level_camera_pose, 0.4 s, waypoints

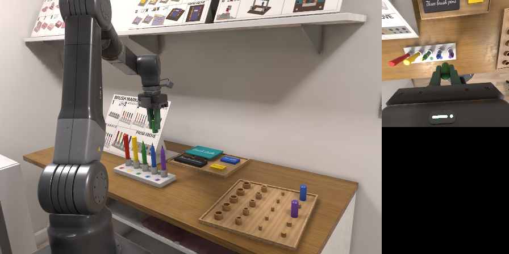R -148 305 1129, 1 100 -1, 78 -1 -62, 20. Base. Camera 529, -1 27 96, 100 4 0
R463576532501600499578499438020 B500500500

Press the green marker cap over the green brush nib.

R451580543500600500578500438000
